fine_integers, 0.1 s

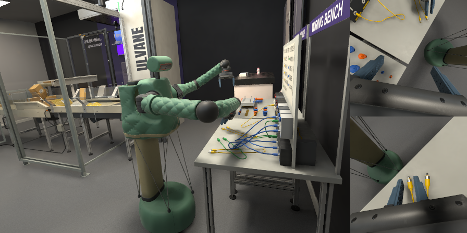R 542 117 908, -48 32 -82, 56 83 0, 24. L 517 463 1164, 13 -40 -91, -95 -32 0, 110. Base. Camera 859 -1398 1374, -42 87 -24, 91 41 -10
54218,11702,90810,-7461,-24328,-2327,2418,51713,46260,116363,23061,-16596,5094,11000,0,0,0

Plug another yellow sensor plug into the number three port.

54281,11479,90769,-7468,-24324,-2321,2418,51702,46093,116387,23057,-16598,5102,11000,3,-3,-4
